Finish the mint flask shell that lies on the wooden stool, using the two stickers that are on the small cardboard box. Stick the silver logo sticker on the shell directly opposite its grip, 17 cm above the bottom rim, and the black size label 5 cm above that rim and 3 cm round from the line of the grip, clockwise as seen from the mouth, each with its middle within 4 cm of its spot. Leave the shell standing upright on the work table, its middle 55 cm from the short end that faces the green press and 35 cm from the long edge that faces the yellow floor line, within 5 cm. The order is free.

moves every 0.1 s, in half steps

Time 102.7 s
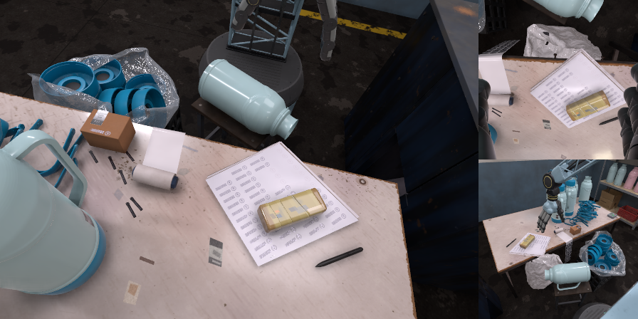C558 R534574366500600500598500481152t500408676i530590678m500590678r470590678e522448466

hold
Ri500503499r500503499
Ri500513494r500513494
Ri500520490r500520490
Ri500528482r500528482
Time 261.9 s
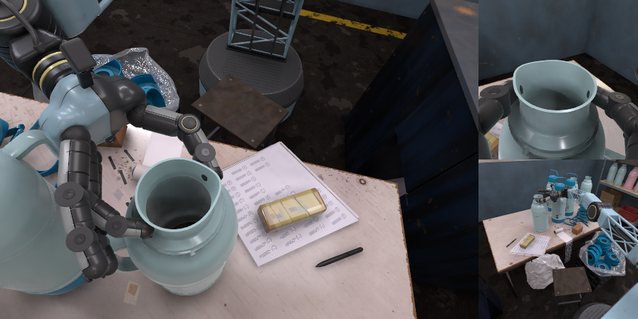C558 R492570275572522434432500427075t500446676i530594676m500544675r470594677e492542424

hold
hold
R501506498t500506499m500491499
R501502498t500502500m500497500
Rt500499500m500500501
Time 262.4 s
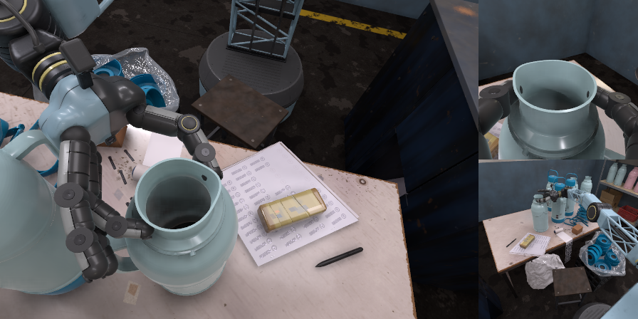C558 R492570274572522434432500427075t500446676i530594676m500544675r470594677e492543424

Rm500501502
Rt500499500m500501502
Rm500501502
R500498500t500497501m500503501
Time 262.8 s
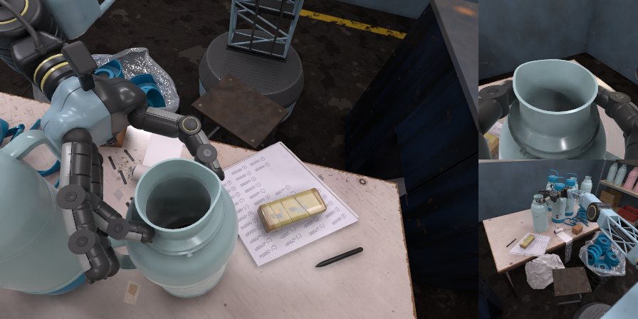C558 R492571274572522434432500427078t500445676i530594676m500546677r470594677e492543424

Rt500489501i500510495m500508501r500510495
Rt500482501i500519489m500515500r500517491
Rt500481500i500520489m500520500r500520488
Rt500483500i500519487m500520500r500516490
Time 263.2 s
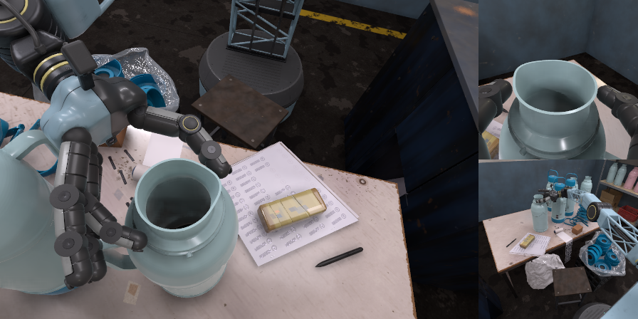C558 R492571274571522434432500427106t500430677i530610668m500560678r470608669e492543424

Rt500488500i500512491r500515489
Rt500491499i500509493r500511492
Rt500496499m500502500r500507494
R495488507500502500500t500494499m500504500
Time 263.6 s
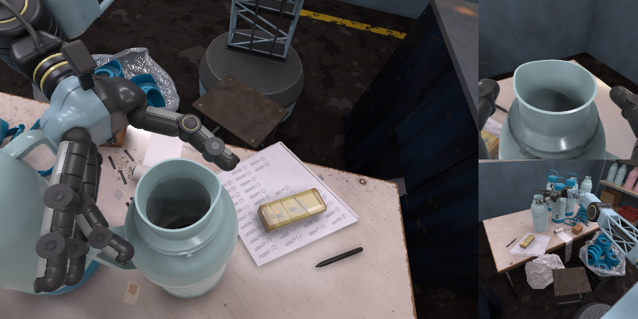C558 R492571274571522434432500427131t500418676i530624658m500573678r470624658e492543424

R492474516500504500500t500491499i500501499m500507500r500501498
R485458526500506500500t500495501m500507500r500504497e477388532
R485456533502508501500t500496500e474384539
R485454537502510501500t500499500r500504496
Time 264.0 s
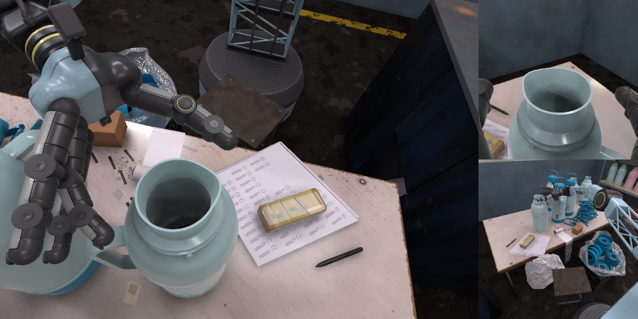C558 R489564279568521430429501430145t500411676i530625657m500580678r470624658e487522430

R489460543501512503500t500501500r500501499
R493474545501514503500t500502500
R497484546500516500500t500503500
R498484549500516500500t500503500
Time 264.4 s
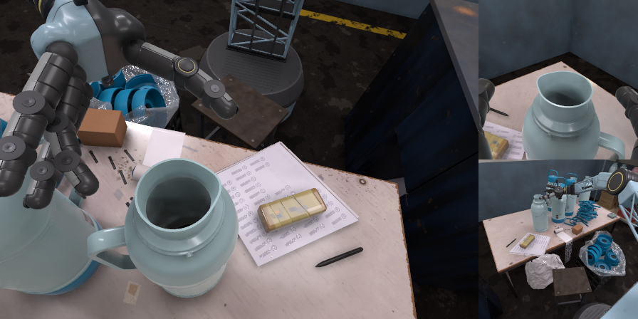C558 R487558288560521423421500438144t500413676i530625657m500580678r470625657e485499440

R499486556502520501500t500503500
R501486563502524501500t500503500e517400554
R502490570502526501500e534400550
R502496576504530501500e545402550
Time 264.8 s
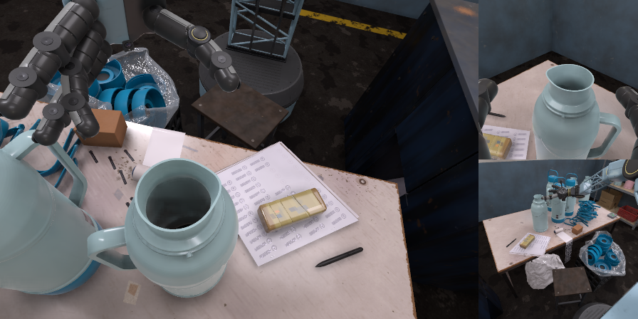C558 R487555300546522414412500453140t500417676i530625657m500580678r470625657e488478452

R498504581506534502500e545408554
R495512582508534501500e542422551
R492524579513534501500
R488536573515534500500
